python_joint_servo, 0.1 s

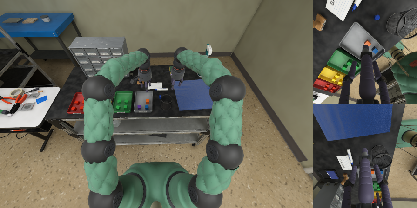R joints -9 35 10 69 -21 67 79, 641 -147 174, 7 1 -100, -89 -46 -7, 54. L joints -17 47 -2 70 -20 72 2, 633 55 165, 0 0 -100, -37 -93 0, 50. Torso joints 189. Camera 49 -2 789, 57 -1 -82, -3 -100 0
right.servo_j([-0.154, 0.604, 0.170, 1.207, -0.375, 1.164, 1.385])
right.gripper.move(0.054)
left.servo_j([-0.288, 0.821, -0.036, 1.229, -0.355, 1.250, 0.043])
left.gripper.move(0.050)
torso.move(0.189)

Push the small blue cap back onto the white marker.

right.servo_j([-0.172, 0.746, 0.160, 1.077, -0.384, 1.151, 1.607])
left.servo_j([-0.287, 0.845, -0.024, 1.224, -0.361, 1.218, -0.020])
